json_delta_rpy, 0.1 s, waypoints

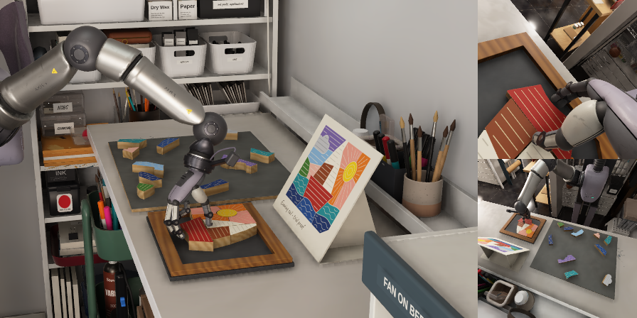R 442 -438 37, 24 -14 -96, -96 -18 -21, 50, tips 13 8 105, 20 70 105, 6 71 105, -9 34 53. Base. Camera 120 -1856 675, 27 91 -32, 96 -28 0

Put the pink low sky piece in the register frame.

{"arm": {"position": {"x": 5.1, "y": 1.4, "z": 1.0}, "rotation": {"roll": -0.1, "pitch": -0.1, "yaw": 0.4}, "grip": 0.63, "thumb": {"thumb_x": 0.1, "thumb_y": 0.1, "thumb_z": 0.0}, "index": {"index_x": 0.0, "index_y": 0.1, "index_z": 0.0}, "middle": {"middle_x": 0.0, "middle_y": 0.2, "middle_z": 0.0}, "ring": {"ring_x": 0.0, "ring_y": 0.0, "ring_z": 1.6}}, "base": {"forward": 0.0, "left": -0.6, "turn_left": 0.0}}
